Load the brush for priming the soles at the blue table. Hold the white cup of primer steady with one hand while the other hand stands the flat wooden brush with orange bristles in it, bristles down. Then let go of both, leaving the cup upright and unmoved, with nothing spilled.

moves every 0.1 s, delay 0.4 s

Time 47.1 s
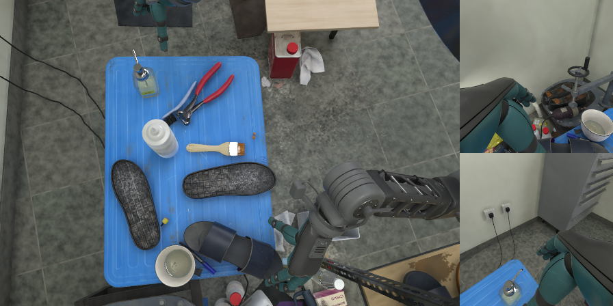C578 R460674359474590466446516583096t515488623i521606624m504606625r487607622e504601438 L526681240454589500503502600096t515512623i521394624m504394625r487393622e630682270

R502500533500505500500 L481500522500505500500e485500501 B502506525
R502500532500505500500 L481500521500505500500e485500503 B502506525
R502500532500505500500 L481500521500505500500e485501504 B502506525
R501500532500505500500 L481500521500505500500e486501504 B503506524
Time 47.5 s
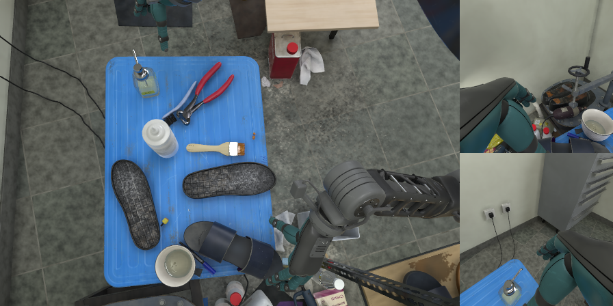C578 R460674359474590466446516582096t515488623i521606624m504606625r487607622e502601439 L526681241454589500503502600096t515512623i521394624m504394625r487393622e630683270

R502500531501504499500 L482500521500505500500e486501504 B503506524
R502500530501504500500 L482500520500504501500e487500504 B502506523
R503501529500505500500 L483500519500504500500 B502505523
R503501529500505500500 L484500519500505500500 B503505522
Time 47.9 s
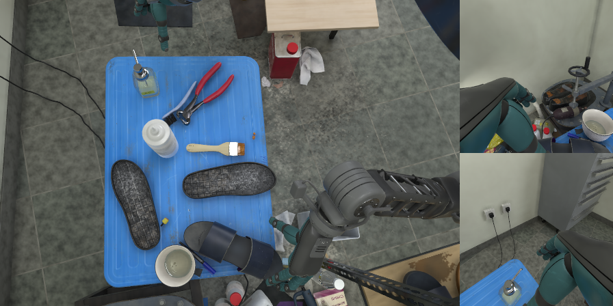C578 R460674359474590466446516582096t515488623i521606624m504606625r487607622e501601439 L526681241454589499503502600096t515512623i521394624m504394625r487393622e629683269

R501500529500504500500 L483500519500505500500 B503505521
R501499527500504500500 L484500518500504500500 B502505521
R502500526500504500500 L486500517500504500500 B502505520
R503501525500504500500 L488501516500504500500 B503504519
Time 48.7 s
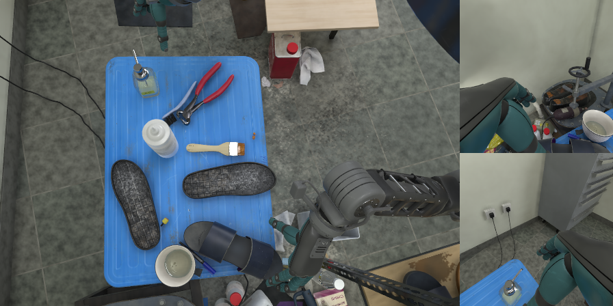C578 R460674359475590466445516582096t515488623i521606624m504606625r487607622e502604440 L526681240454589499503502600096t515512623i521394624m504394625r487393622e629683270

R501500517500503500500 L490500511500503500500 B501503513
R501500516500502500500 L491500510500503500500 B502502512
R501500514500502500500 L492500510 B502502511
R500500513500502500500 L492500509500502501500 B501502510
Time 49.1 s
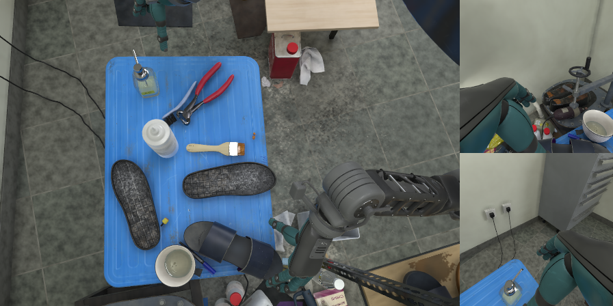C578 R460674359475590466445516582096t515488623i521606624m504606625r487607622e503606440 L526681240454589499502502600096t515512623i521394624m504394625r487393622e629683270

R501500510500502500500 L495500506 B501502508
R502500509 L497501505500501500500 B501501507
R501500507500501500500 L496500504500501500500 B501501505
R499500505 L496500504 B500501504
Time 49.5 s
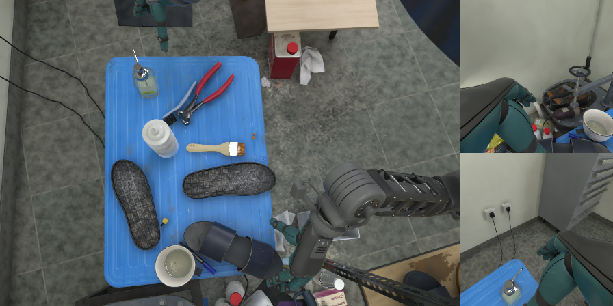C578 R460674358475590465445516582096t515488623i521606624m504606625r487607622e504607440 L526681240454589499503502600096t515512623i521394624m504394625r487393622e630683271

R500500503 L498500503
hold
R500500501
hold
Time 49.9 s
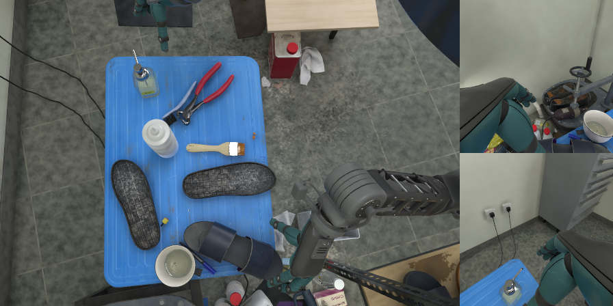C578 R460674358475590465445516582096t515488623i521606624m504606625r487607622e505607440 L527681240453588499502502600096t515512623i521394624m504394625r487393622e630683271

hold
hold
hold
R500504500e500504500 L500504500e500504500
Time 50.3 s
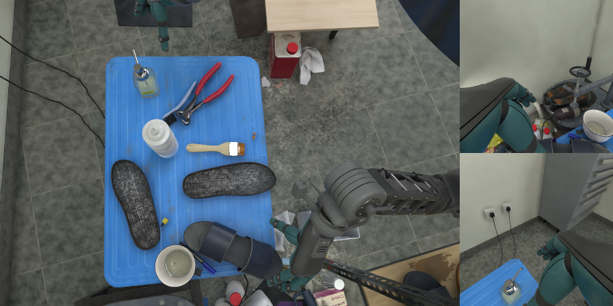C578 R460674359475590465445516582096t515488623i521606624m504606625r487607622e505608440 L527681240453588499502502600096t515512623i521394624m504394625r487393622e630683271

R500511500e500511500 L500511500e500511500
R500519500e500518500 L500520500e501518500
R500525500e499521499 L500525500e502521501
R500525500e499521499 L500525500e502522501
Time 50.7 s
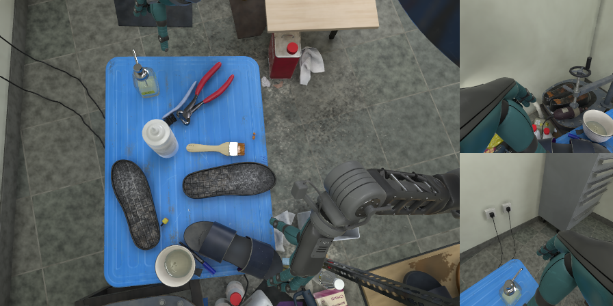C578 R460674359475590465445516582096t515488623i521606624m504606625r487607622e505608440 L527681240453588499502502600096t515512623i521394624m504394625r487393622e630683271

R500522500e500521500 L500522500e501521500
R500521500e500521500 L500520500e500521500
R500520500e500521500 L500520500e500521500
R500517500e501521501 L500517500e498520499
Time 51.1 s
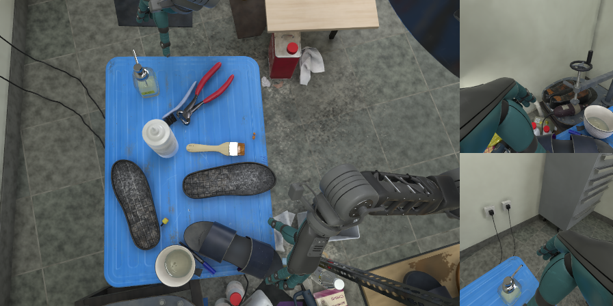C578 R460682359475590465445516582096t515488623i521606624m504606625r487607622e505614440 L526689240453588499502502600096t515512623i521394624m504394625r487393622e631689272

R500511500e501518501 L500511500e497517499
hold
hold
hold
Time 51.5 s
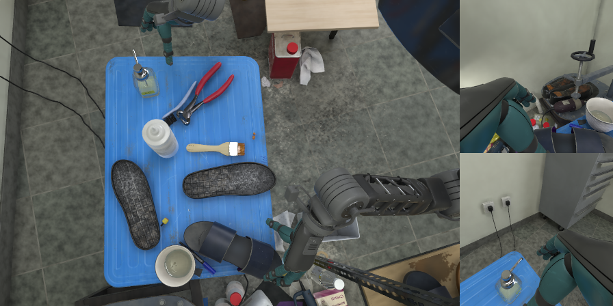C578 R460692359475590465445516582096t515488623i521606624m504606625r487607622e505623440 L526698240453588499502502600096t515512623i521394624m504394625r487393622e631699272

hold
hold
hold
Ri498500500m500488501r500494501
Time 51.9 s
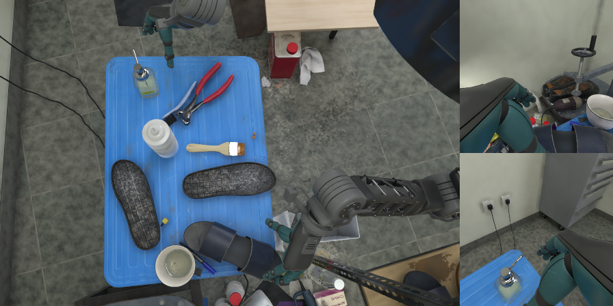C578 R460694359475590465445516582096t515488623i521606624m504606625r487607622e505628440 L526700240453588499502502600096t515512623i521394624m504394625r487393622e630703271

Ri496500500m500457488r500467498
Ri495500500m502442464r502439474
Rm502459455r502447453
Ri498500500m502483467r504473452
Rr501494475
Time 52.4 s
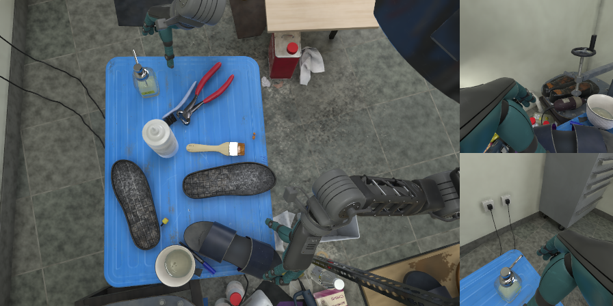C578 R460694359475590465445516582096t515488623i521606624m504606625r487606622e505628440 L526701240453588499502502600096t515512623i521394624m504394625r487393622e630703271

Rm500498493
Rr500500495
Lt500501500i500499500
Lt500506498i500493497m500496498r500499499
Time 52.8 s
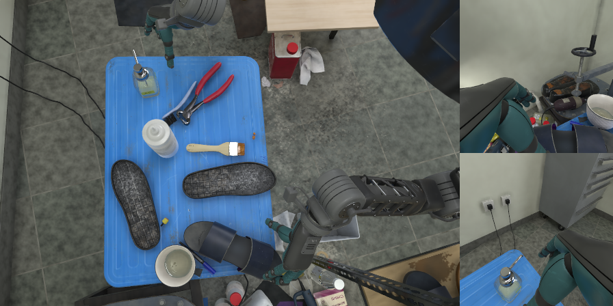C578 R460694359475590465445516582072t515488623i516604624m506545581r490541578e505628440 L526701240453588499502502600096t515512623i521394624m504394625r487393622e630703271

Lt500514493i500485492m500489494r500492496
Lt502520487i500480486m500483489r500484490
Lt500518486i500482485m500484488r500482488
Lt497510490i500489489r500489491
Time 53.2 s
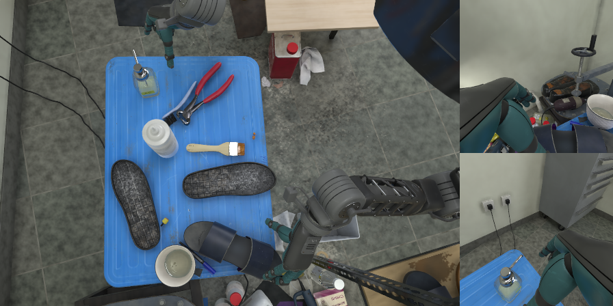C578 R460694359475590465445516582072t515488623i515606624m506543575r490540567e505628440 L526701240453588499502502600096t515512623i521394624m504394625r487393622e630703271

Lt499504495m500492493r500493494
Lr500495495
Lm500497498
R505501497501501499500t500505501i500496501 L498500499500500501500t500499501i500501501m500501501r500502502e501499496
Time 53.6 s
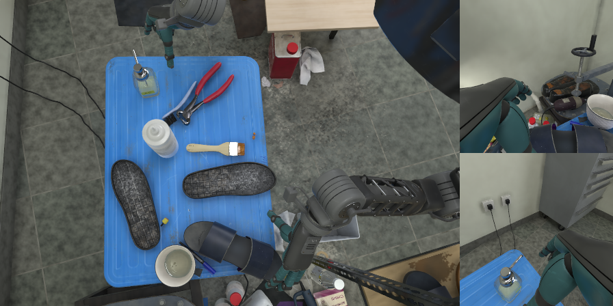C578 R460694359475590465445516582072t515488623i515606624m506543574r490540566e505628440 L526701240453588499502502600096t516532611i521376612m504377615r487378612e630703271

R514502489503505495500 L493500496500501504500t500496503i500503502m500502502r500503503e503497487
R521504479505508492500t500514501i500486501 L488501492501502507500t500495505i500506505m500505505r500505504e504495480
R525506470506510490500t500513498i500485496e467493457 L484501488501502509500m500505504r500505504e504494478
R528510465506511489500t500512494i500488493 L482501488501502510500t500497503i500504504m500506504r500505504e503494482
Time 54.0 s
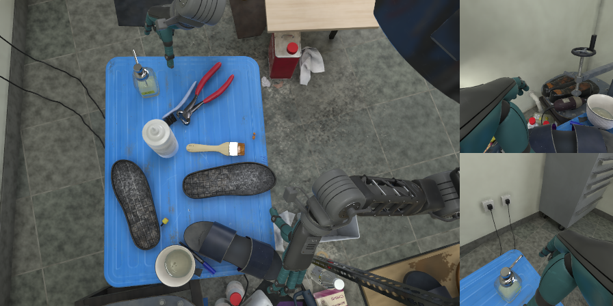C578 R460694359475590465445516582072t515488623i515606624m506543574r490540566e505628440 L526701240453588499502502600096t515536606i521370607m504370608r487370605e630703271

R528515463507512488500t500510488i501488483 L480503488502503510500t500498502i500505504m500506504r500504504e501496489
R524518461507512488500t501510485i501489486 L478504488502503511500t500497502i500505504m500505504r500504503e499498495
R521521459507511488500t501511488i501492491 L476505486502503511500t500498501i500504503m500504503r500503502e498497491
R518523457506510489500t499504497i499499500m500500499 L475506485501503511500m500501500e497495490
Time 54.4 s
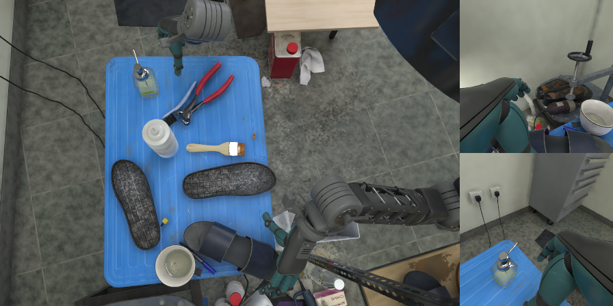C578 R468696351481594473455516588050t515502624i515590625m506543574r490540566e495625428 L522701238446584501504502600096t515532611i521375611m504374613r487375610e632701264

R515526456506510490500t500501498i500499500m501500500 L475507485501502511500m500501501e496494489
R513529458505510490500t500501499 L477509488501502510500t500498502e495495492
R510532461505509491500t501505498i501496498m500500499r500500499 L479511491501502508500t500497502
R507535466504508492500t500502499i500499500m499500500r501500500 L480512493501502507500t499500500i500502501
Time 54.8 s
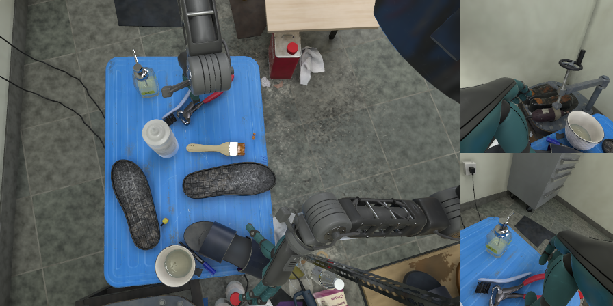C578 R480704336494599486474512596029t517516608i517576608m506543574r490540566e484625401 L512703233434575505508500600096t515528613i521381616m504381617r487380614e631699260

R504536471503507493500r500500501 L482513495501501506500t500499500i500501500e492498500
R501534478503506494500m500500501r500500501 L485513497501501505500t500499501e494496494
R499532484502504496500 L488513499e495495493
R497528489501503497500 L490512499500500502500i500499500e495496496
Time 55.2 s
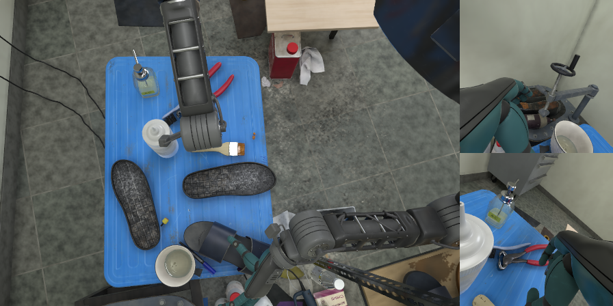C578 R486716318506600495490505599025t516519607i517574607m507543574r490540566e483633376 L501706227424565508511500599096t515526615i521382617m504382618r487381614e629697257

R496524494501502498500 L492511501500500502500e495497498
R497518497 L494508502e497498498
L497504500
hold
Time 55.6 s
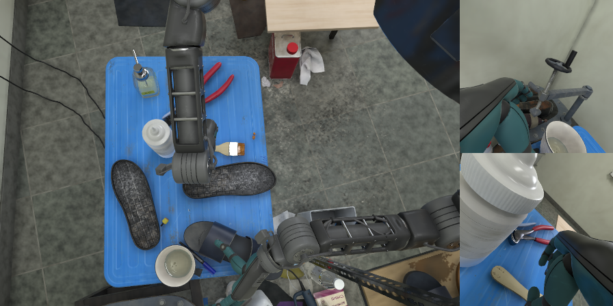C578 R487731307515599499499501600024t516519606i516574608m506543574r490540566e488643360 L494711225420559510513500599096t515525616i521383617m504382618r487381614e626696255

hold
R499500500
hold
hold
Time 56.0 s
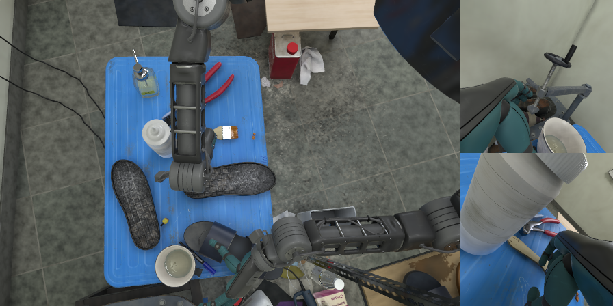C578 R486739306517598500501499600024t516519606i516574608m506543575r490540566e490648356 L492715226419558510513500599096t515524616i521382617m504382618r487381614e624695255

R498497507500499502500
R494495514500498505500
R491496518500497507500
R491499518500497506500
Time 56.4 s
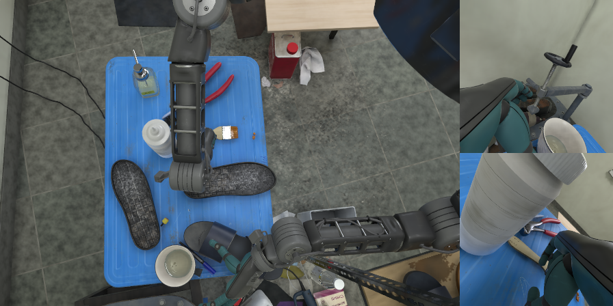C578 R486739306517599500501500600024t516519606i516574608m506543575r490540566e490648356 L491715225419558510513500599096t515524616i521382617m504382618r487381614e624695255

R491501516500497505500
R491502513500498504500
R492503511500499503500 L500500500
R493504509500499502500
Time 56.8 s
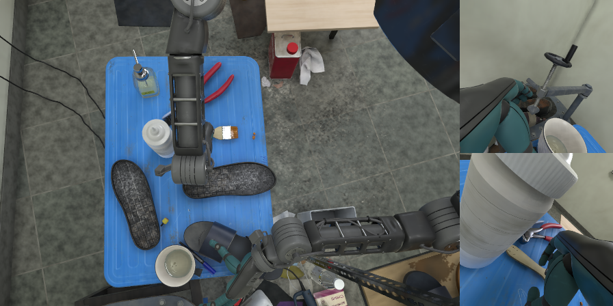C578 R484737310511599500498500600024t516519606i516574608m506543575r490540566e488645361 L491715225419558510513500599096t515524616i521382617m504382618r487381614e624695255

hold
R499501502
R500500500
hold
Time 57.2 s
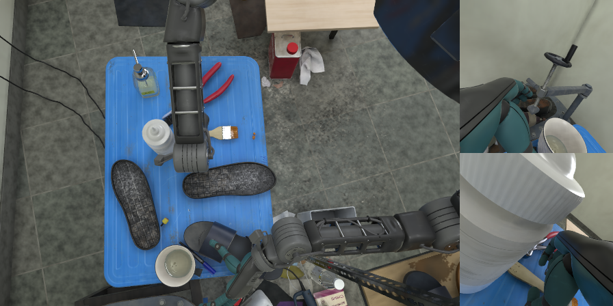C578 R480738316505600500495500600024t516519606i516574608m506543575r490540566e486644366 L492715225419558510513500599096t515524616i521382617m504382618r487381614e624695255

hold
R500502500
R500504500
R501505500
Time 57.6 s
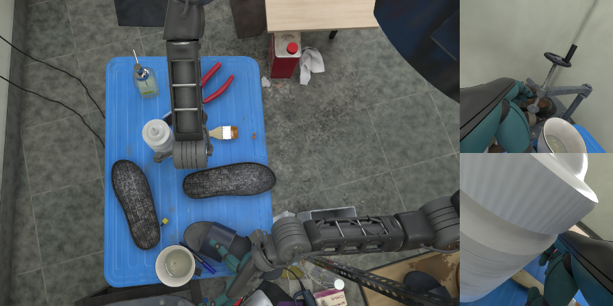C578 R479739318504600500495500600024t516519606i516574608m506543575r490540566e486644366 L492715226419558510513500599096t515524616i521382617m504382618r487381614e624695255

R501505499
R500505499500500501500
R500505500
R500505500
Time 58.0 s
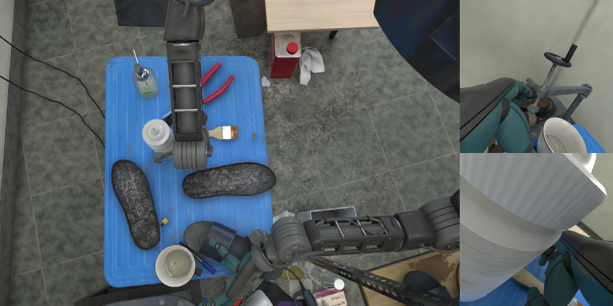C578 R479740318504600500495500600024t516519606i516574608m506543575r490540566e486644366 L491715226419558510513500599096t515524616i521382617m504382618r487381614e624695255

R500505500
R500505500
R500506500
R500506500
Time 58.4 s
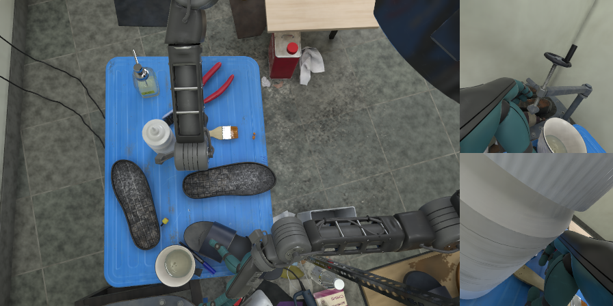C578 R479742317503600500495500600024t516519606i516574608m506543575r490540566e487645365 L491715226419558510513500599096t515524616i521382617m504382618r487381614e624695255

R500505500
R500499500
hold
hold
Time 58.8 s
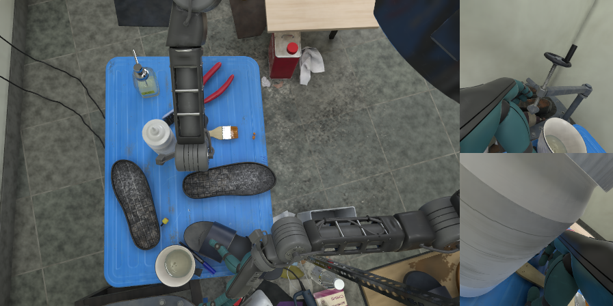C578 R479744317503600500495500600024t516519606i516574608m506543575r490540566e487647365 L491715226419558510513500599096t515524616i521382617m504382618r487381614e624695255

hold
hold
hold
Rt501504500i501495500
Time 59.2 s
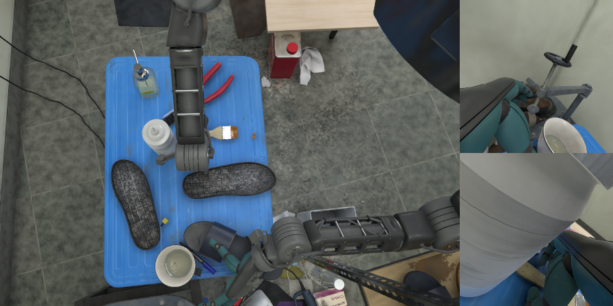C578 R479744317503600500495500600024t516519606i516574608m506543575r490540566e487647364 L491715226419558510513500599096t515524616i521382617m504382618r487381614e624695255

R500501500
Ri501495500
R500501500t500503500i500498500
hold
Rt500500499i500498499m500500499r500500499
Rt500503499i501494498m500500497r500500497
Rt500506498i501492497
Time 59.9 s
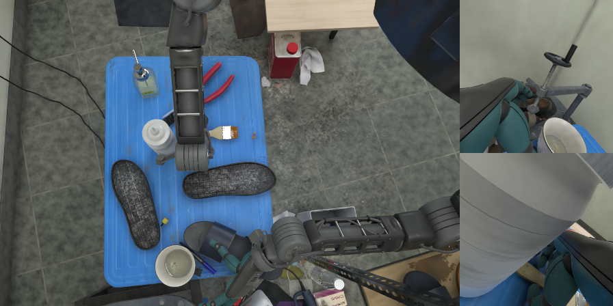C578 R479744317503600500495500600018t517523606i517569608m506543575r490540566e487647364 L491715226419558510513500599096t515524616i521382617m504382618r487381614e624695255

Ri501494499m500500497r500500497
Rt500498501i499501502m500500499r500500499
Rt501500501i500500501m500500503r500500502
Rt501505499i501496498m500500501r500501500
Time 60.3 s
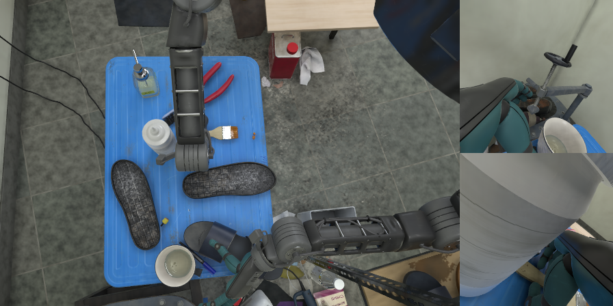C578 R479744317503600500495500600013t517526605i518564606m506543572r490540564e487647364 L492715226419558510513500599096t515524616i521382617m504382618r487381614e624695255

Rt501511497i502490496m500500497r500500497
Rm500500497r500500497
Rt501510496i502490496m500500497r500500497
Ri502489496m500500497r500500497
R500500500m500500497
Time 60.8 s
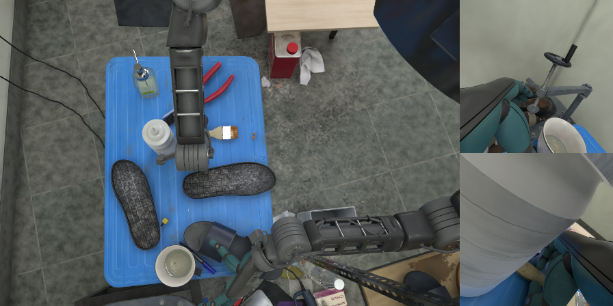C578 R479744317503600500495500600009t517529606i518562606m506543573r490540564e487647364 L491715226419558510513500599096t515524616i521382617m504382618r487381614e624695255

R500497500i501489495m500500497r500501497
R500493500
R500489500m500501497
R500486500r500501499
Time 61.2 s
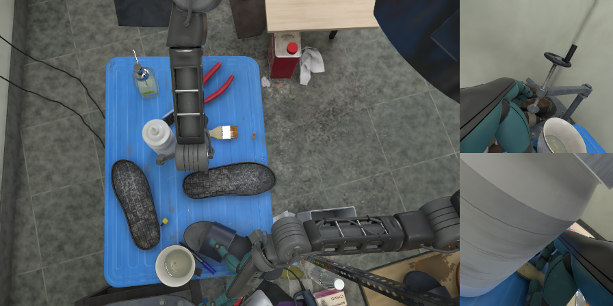C578 R479744317503600500495500600008t518530606i519562607m506543568r490541560e487647364 L491715226419558510513500599096t515524616i521382617m504382618r487381614e624695255

R500483500
R500483500
hold
R500498500
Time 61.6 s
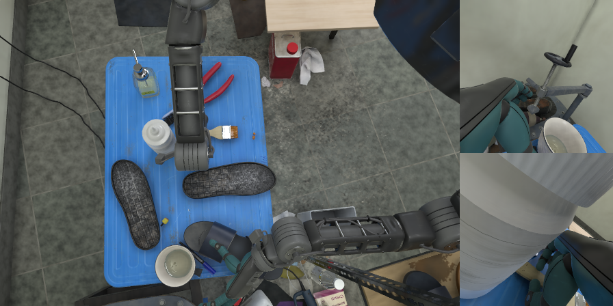C578 R479741317503600500495500600008t518530607i518562608m506544565r490542557e487645365 L492715226419558510513500599096t515524616i521382617m504382618r487381614e624695255

hold
hold
R506491489497497501500 L493505501500499500500
R512482478493494503500 L485510503500498500500t500499500i500501500r500501501
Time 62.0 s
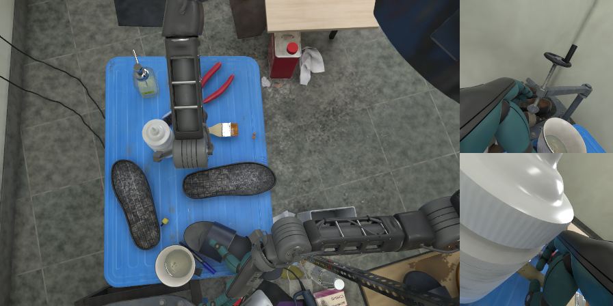C578 R479735317503600500495500600008t518530607i518562608m506544563r490542556e486642367 L491715226419558510513500599096t515524616i521382617m504382618r487381614e624695255

R513475469490491505500 L479512503500497500500i500501501m500501501
R512473466489490506500 L477514502500497500500t500498501i500502501m500502501r500502502
R510473465488489506500 L479514503500498500500t500496502i500502501m500501500r500502501
R506475467487489506500 L482513502t500499501i500502501m500502501r500502501
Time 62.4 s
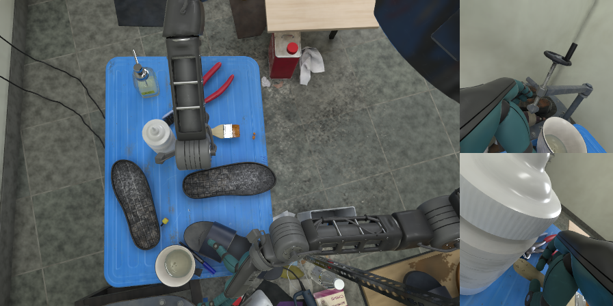C578 R481733314502600497492503600008t518530607i518562608m506544563r490542556e486642367 L490716226419558510512500599096t515524616i521382617m504382618r487381614e623695255

R502478469487489506500 L484511502500499500500t500499501m500501500
R499479470487489507500 L486510502t500497501i500502501m500502501r500502501
R497480472487489507500 L488508502t500499500m500502501
R496481473487489506500 L491506500t500498501m500500501r500505503
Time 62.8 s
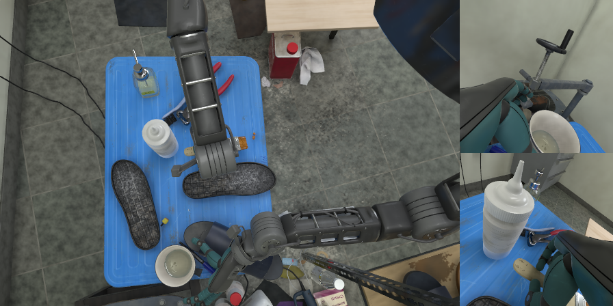C578 R485722299495598480475518595008t518530607i518562608m506544563r490542556e485636365 L480722227419558507509500600096t515522618i521384618m504383619r488383616e613693260

R494483475487488506500 L495503500i500503502m500503503
R492484475486488507500 Lt500497502m500504503r500504503
R490485476487489507500 Li500503502m500506503r500504503
R490485477487489506500 Lt500496503i500504503m500506503r500505502
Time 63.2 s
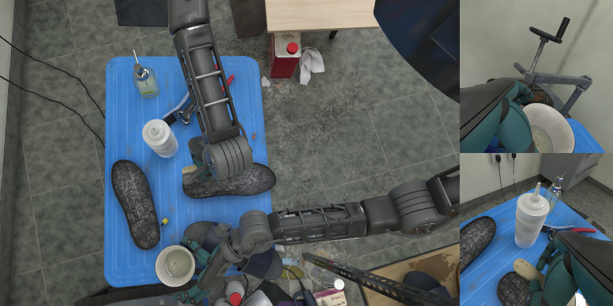C578 R485713286491591460458533585008t518530607i518562608m506544563r490542556e485631365 L475726228419558507508500600096t515520618i521386619m504385620r488385617e606690263

R488486478487489506500 Lt500496502m500505502r500507501
R487487478487489507500e498495509 Lt500495502i500507503m500505501r500506500
R487487478487489507500 Lt500494502i500507502m500505500r500505500e500499498
R486487479487489506500 Lt500496502i500505502m500506501r500505500
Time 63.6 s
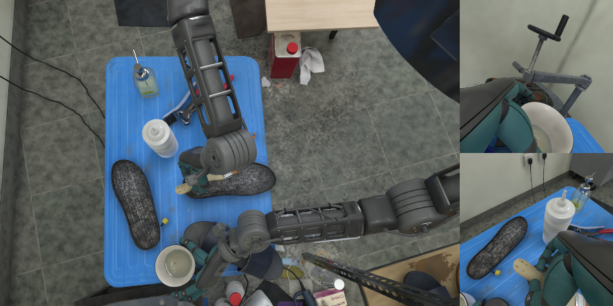C578 R481705274491581442441543569008t518530607i518562608m506544563r490542556e484629367 L474727228419558507508500600096t515517620i521389621m504390624r488391621e604689264

R485488478486489506500 Lt500502500i500504501m500506501r500505500
R485490477486488507500 Li500507500m500505500r500505500
R487489476487488507500 Li500501500m500504499r500505500
R487489476487489506500 Lm500504500r500505500
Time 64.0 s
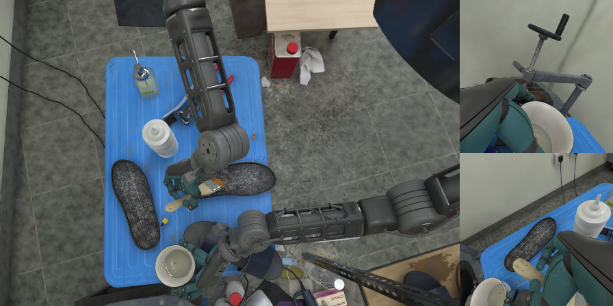C578 R476699264495568427427548549008t518530607i518562608m506544563r490542556e483627370 L474727228419558507508500600096t515512623i521397625m504397625r488399621e604690263

R487490474487489506500 Lm500505500r500505500
R486492472487489507500 Lm500505500r500505500
R487492469486489507500 Lt500496502i500503501m500501500r500499500
R489493467487489506500 Lt500491503i500505501m500501500
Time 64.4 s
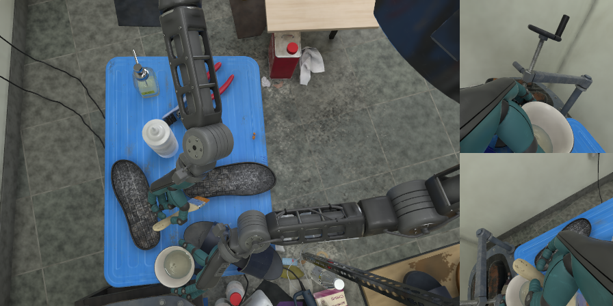C578 R471694254503554416417548528008t518530607i518562608m506544563r490542556e483629372 L474727227419558507508500600096t515514622i521401625m504403625r488405621e604689263

R491496468488491505500 Lt501486503i500507501m500502500
R494497468489492505500e509530483 Lt500488503m500504500
R496499468491493504500e514543484 Lt500489503i500508501m500507500r500502500
R497502469492494504500e518545481 Lt500490503i500510501m500509500r500504500
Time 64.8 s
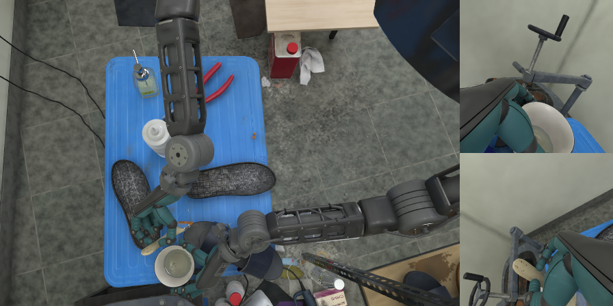C578 R465689240515535408409542501008t518530607i518562608m506544563r490542556e484634369 L474727228419558507508500600096t515514622i521400626m504406625r488409621e604689263

R498505472493495503500e518534477 Lt500488503m500508500
R500506476495497502500e517523479 Li500508501m500507500
R500504485497499501500
hold
